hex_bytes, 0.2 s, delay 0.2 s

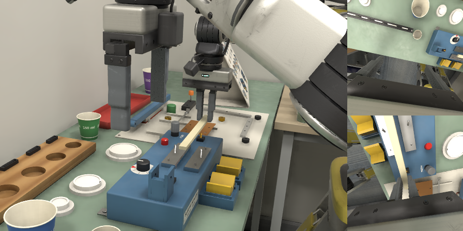R 90 316 943, 0 100 0, -95 0 31, 15. L -34 149 477, 0 100 0, 31 0 95, 110. Base. Camera 1261, 1 32 95, 100 -4 0

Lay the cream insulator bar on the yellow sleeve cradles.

88180C8C5800800800FF1800800800800800800000800800800
